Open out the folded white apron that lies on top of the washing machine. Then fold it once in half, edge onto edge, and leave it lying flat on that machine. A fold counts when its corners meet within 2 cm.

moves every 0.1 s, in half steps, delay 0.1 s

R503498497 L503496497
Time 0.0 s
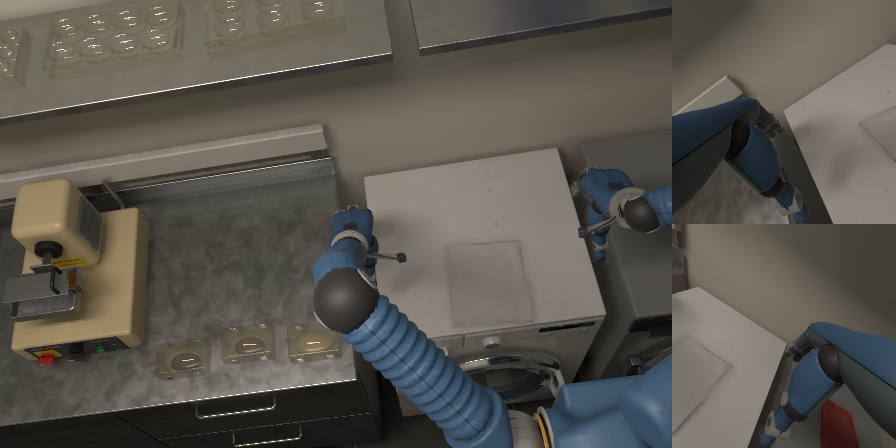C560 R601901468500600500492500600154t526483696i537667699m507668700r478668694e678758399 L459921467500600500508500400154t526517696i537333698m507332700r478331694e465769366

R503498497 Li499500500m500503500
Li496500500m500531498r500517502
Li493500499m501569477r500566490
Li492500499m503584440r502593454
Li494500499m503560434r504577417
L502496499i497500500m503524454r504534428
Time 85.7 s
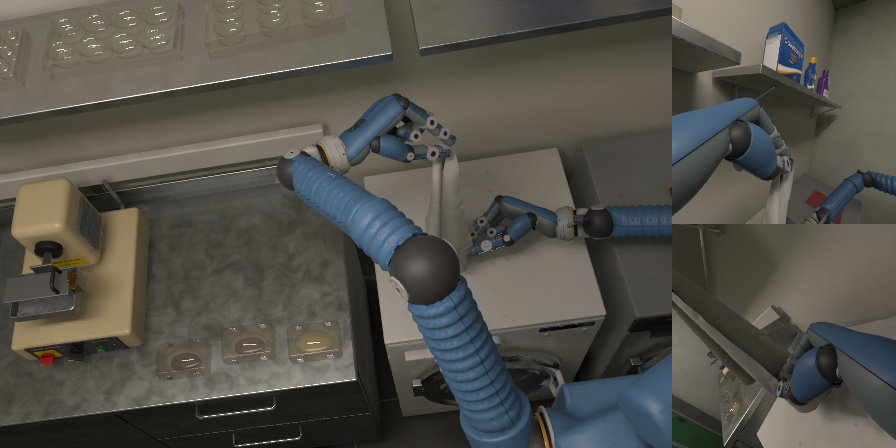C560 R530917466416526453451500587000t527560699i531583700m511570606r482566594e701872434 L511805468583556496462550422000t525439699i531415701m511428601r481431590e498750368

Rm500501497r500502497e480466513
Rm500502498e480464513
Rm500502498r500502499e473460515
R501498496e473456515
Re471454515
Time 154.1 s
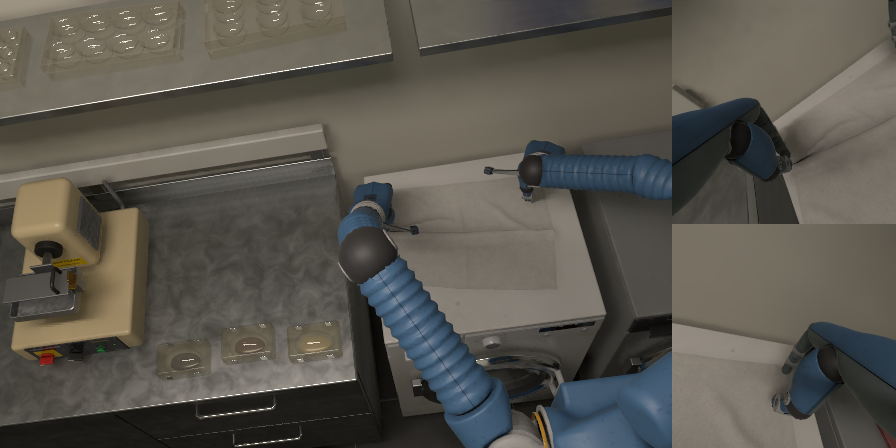C560 R578948526500600497542503590028t526538698i528613700m510570620r482565607e640823432 L471941499500600502498502400000t526436697i531414700m511429610r482434598e473789395

R502534513508506502500t500501500
R503524503 Lt500498500
R504518499504500501500
R503510497
Ri500499500
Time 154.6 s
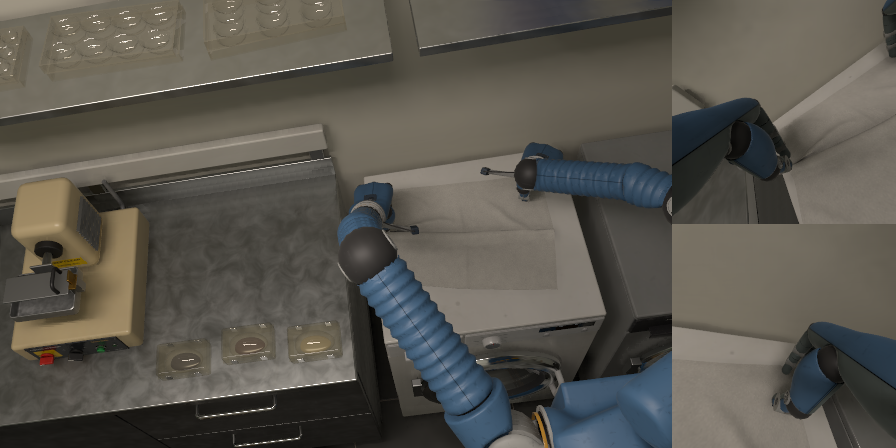C560 R578955529500600500546501589027t526539698i528613700m510570620r482565607e636832432 L471941498500600502498502400000t526437698i531414700m511429610r482434598e473789395

Ri500499500
Ri500498500
Rt501499500
Rt501503500i500496499m500500498r500500498
Rt501506499i501493498m500499495r500500495
Rt501507499i501492499m500499495
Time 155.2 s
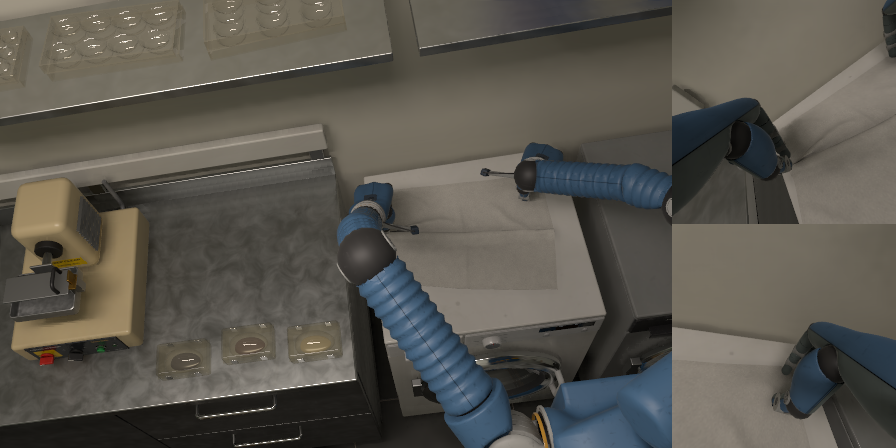C560 R578955529500600500546500589023t526540698i528609699m511570617r482565604e636832432 L471941498500600501498501400000t526436698i531414700m511429610r482434598e473790395

Rm500500495r500500495
Rt501504500i500497500m500500495r500500495
Rt500503500i500496500m500500495
Rt500503500m500500495r500501496
Rt500504499i500496499m500500495r500501496
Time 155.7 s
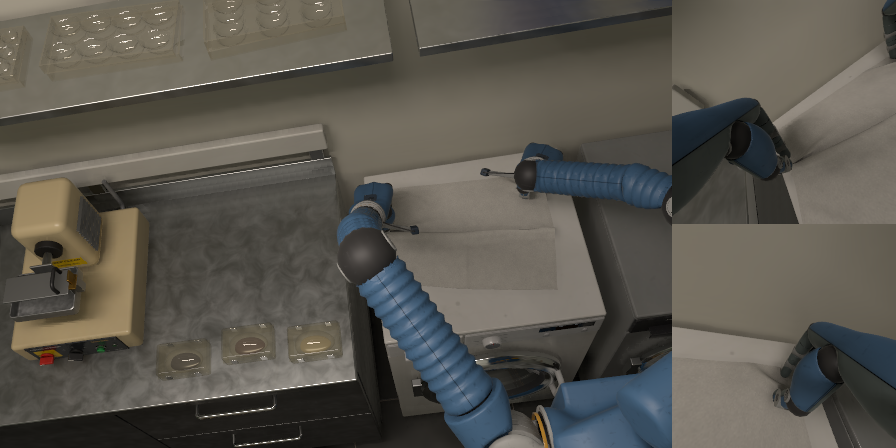C560 R578955529500600500546500589014t527546697i529603699m511569610r482565598e636832432 L471941498500600501498501400000t526436698i531414700m511429610r482434598e473790395

Rt500504499i500496499m500500495r500501496
Rm500500495r500501496
Ri500498500m500501496r500501497
Ri500498500m500502498r500502497
Rt499501500m500502498 Lt500497499i500503499
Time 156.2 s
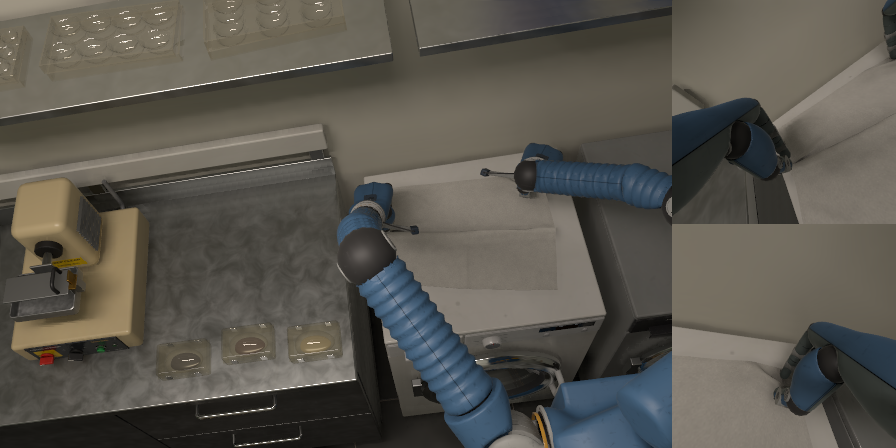C560 R578955529500600500546500589009t527550696i529599698m511570602r482567591e636832432 L471941498500600501498501400000t526436698i531414700m511429610r482434598e473790395

Rt499502501i500498500r500502499
Rt500503500i501496499m500501500
Rt501506499i501493499 Lt500498499
Rt501507499i501493499 Li500502499
hold
Rt500504499i500496499
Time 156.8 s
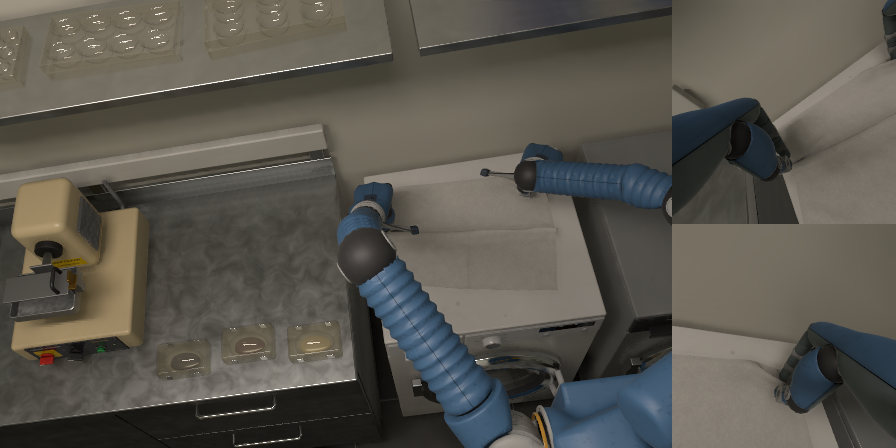C560 R578955529500600500546500589001t527556696i530593698m511572601r481569590e636832432 L471941498500600501498502400000t526437697i530414700m511429610r482434598e473790395

Rt500503499i501496499
Rt500503499
Ri500497500
hold
Rt500502500i500498500
Ri500498499
Rt499502500i500497499
Rt499502500
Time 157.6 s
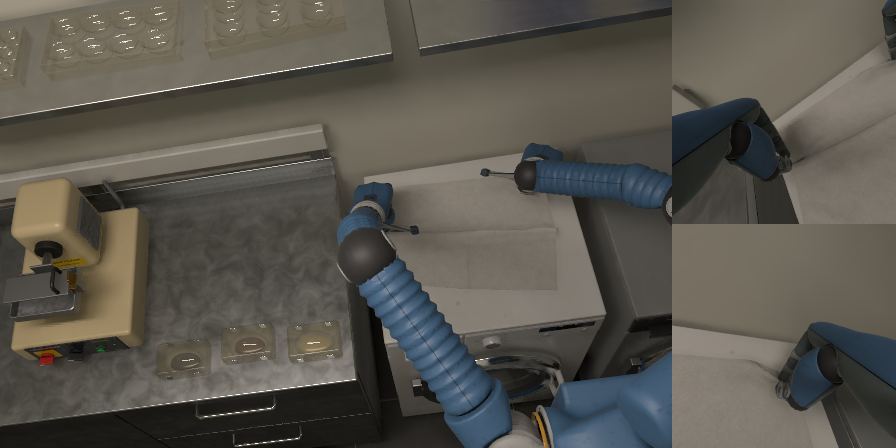C560 R578955529500600500546500589000t527562695i530588697m511572601r481569590e636832432 L471941498500600501498501400000t526436697i530414700m511429610r482434598e473790395

hold
Rt500503500
Rt500502500
Ri500498500
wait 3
Ri500498500
hold
hold
R503496497i500498499
R503490497
R503480497
R503468497
R502460494
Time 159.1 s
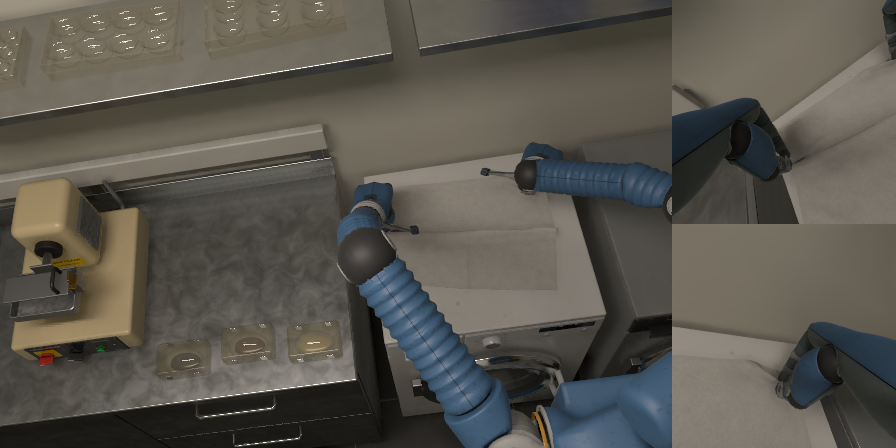C560 R578953529500600500546500589000t527561696i530587698m511572601r481569590e636830432 L471941499500600501498501400000t526436697i530414700m511429610r482434598e473790395

R500454492
R498448487502498499500
R493442479503494497500
R491438473505492497500
R489434466505490495500
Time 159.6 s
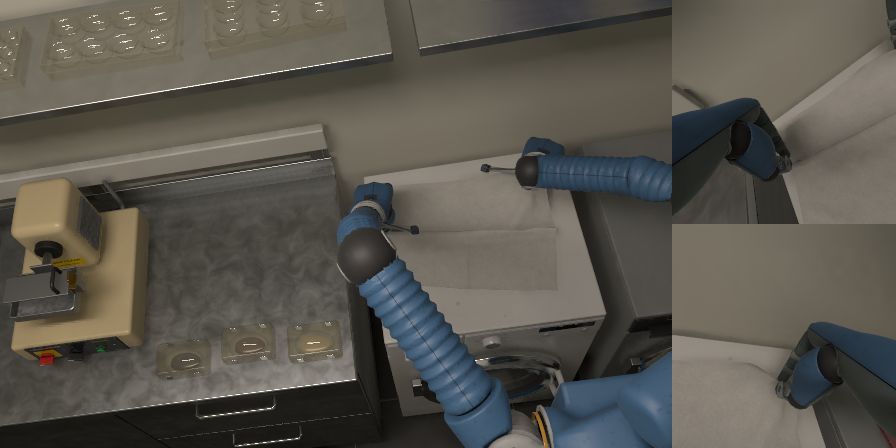C560 R577943526501600502544497590000t527561696i530587698m511572601r481569590e638820431 L471941498500600501498501400000t526436697i530414700m511429610r482434598e472790395

R489436466505490495500
R490444468505492497500
R494458477502494499500e489478488
R498476485e487496494
Re489514501 L507498496
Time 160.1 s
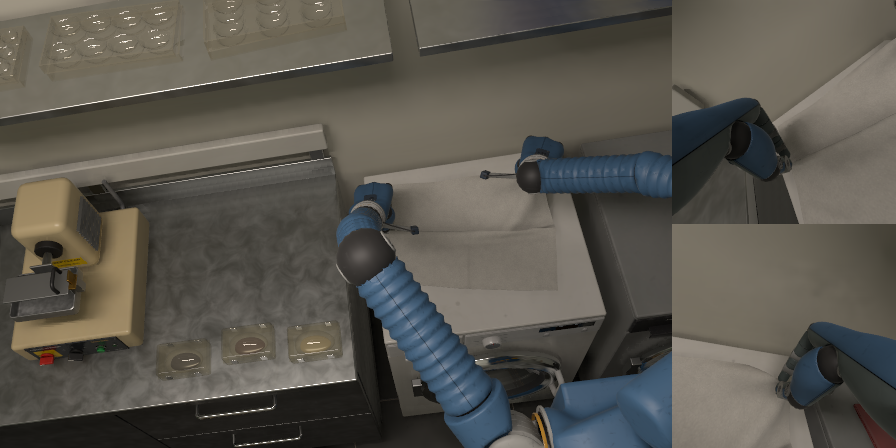C560 R575933521502600507539493592000t527561696i530587698m511572601r481569590e638810428 L471941498500600501498501400000t526436697i530414700m511429610r482434598e472790395

Lt500499500
hold
hold
hold
hold
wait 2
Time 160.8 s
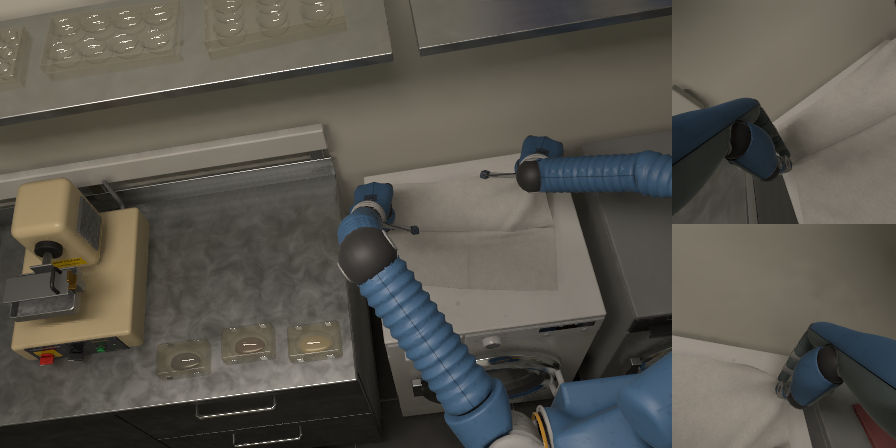C560 R574932521502600506538493592000t527561696i530587698m511572601r481569590e638808427 L471941498500600502498502400000t526437698i530414700m511429610r482434598e473789395

R500480492502496499500 L508492488499500498500
R497460482504492499500 L508484479500500494500t500503500i500497501m500500502r500501502
R492434471508486500500 L507472469499502487500t500512500i498487501m500501506r500501505
R488418461508484500500 L507464462501502484500t500516501i497478502m500500509r500501508e351570401
R487408459510482501500 L508460457499502481500t500517501i498483500e341590388
R483402458508480502500 L509454455500502479500t500510500i499491499e358592386
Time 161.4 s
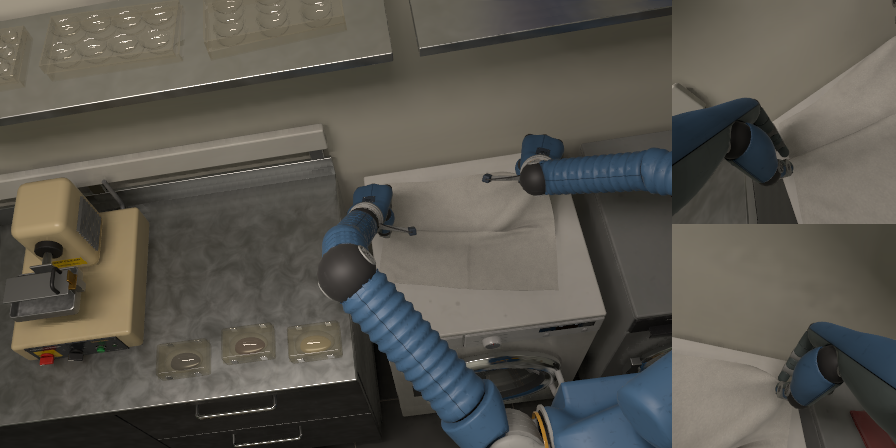C560 R573922517502599512531488594000t527561696i530587698m511572602r481569590e640795423 L471937494506600500498501400010t526450698i528397701m511430617r482435605e454794381

R485400458508480502500 L511456455500502477500e373602393
R485400458508480502500 L511456455500504477500e393600401
R487400457508480502500 L511456455498504477500
R485400456508478502500 L509458453498504477500
R485398456510478503500 L509456455498502477500
